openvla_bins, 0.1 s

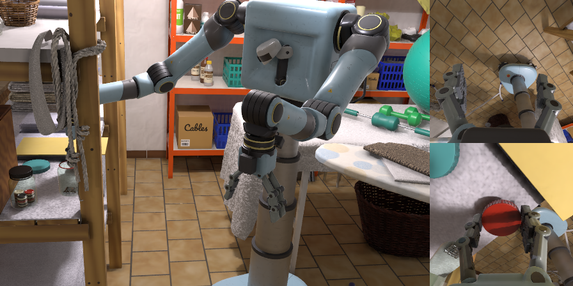R -486 63 1618, -6 92 38, 58 -28 77, 61. L 82 143 990, -6 92 38, -80 -27 54, 104. Camera 731, 6 -92 -38

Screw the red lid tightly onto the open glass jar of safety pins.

130 113 118 128 111 122 98 128 128 128 128 128 128 255
